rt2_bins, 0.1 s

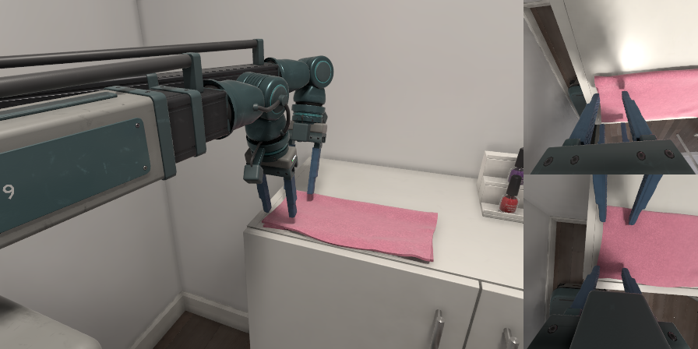R 573 -270 839, 29 0 -96, 0 -100 0, 41. L 676 -274 839, -29 1 -96, 0 -100 -1, 41. Camera 28 -496 1175, 82 39 -41, 42 -91 -3

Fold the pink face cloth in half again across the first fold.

0 128 128 126 128 128 128 124 128 128 126 128 128 128 124
